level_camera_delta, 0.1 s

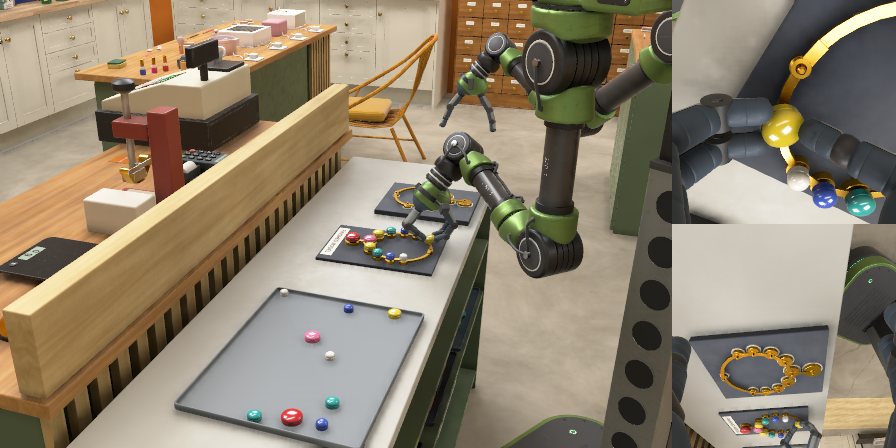R 391 616 2105, -8 97 -25, 95 0 -32, 126, tips 0 -75 146, 12 74 147, -12 74 147. L 226 761 1606, 0 100 0, -98 0 -19, 16, tips 0 17 129, 12 -15 130, -12 -16 130. Base. Camera 1608, 0 41 91, 100 0 0

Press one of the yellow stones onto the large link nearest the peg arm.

R500500500 L500500500500500499485t500496498i500503499m500503498 B500500500
